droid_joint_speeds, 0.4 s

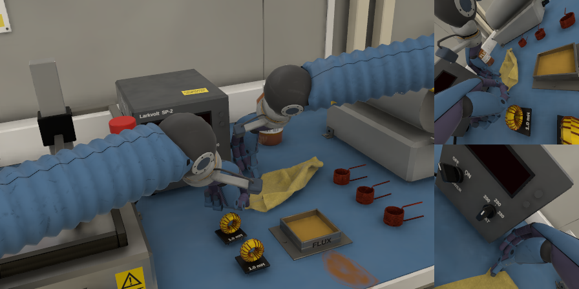R joints 107 28 -106 92 -122 59 -109, 884 -32 18, 7 1 -100, 99 10 7, 34, tips 14 17 144, 23 66 143, 6 66 142, -11 67 138. L joints 96 45 -91 112 64 -53 36, 736 80 9, 4 -3 -100, -77 63 -5, 0, tips 35 -90 107, 29 -118 142, 6 -31 68, -9 -29 62. Torso joints 229. Camera 144 291 463, 86 -29 -43, -35 -94 -5

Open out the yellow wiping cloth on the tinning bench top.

[-0.01, -0.04, 0.00, -0.10, 0.02, 0.05, 0.04, 0.71, 0.000, 0.000, 0.000, 0.000, 0.000, 0.000, 0.000, 0.000, 0.000, 0.000, 0.000, 0.000, 0.00, 0.00, 0.00, 0.00, 0.00, 0.00, 0.00, 1.00, 0.000, 0.000, 0.000, 0.000, 0.000, 0.000, 0.000, 0.000, 0.000, 0.000, 0.000, 0.000, 0.000]
